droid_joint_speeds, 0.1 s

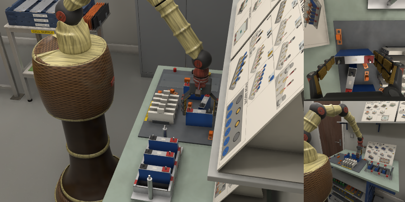R joints 19 41 30 71 0 38 -107, 657 -210 80, 0 0 -100, -100 3 0, 119. Torso joints 407. Base. Camera 707 -1544 1136, -16 79 -59, 99 16 -4

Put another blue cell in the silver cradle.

[0.01, -0.05, -0.01, 0.03, 0.00, 0.03, -0.01, 0.17, 0.000, 0.000, 0.000, 0.00]
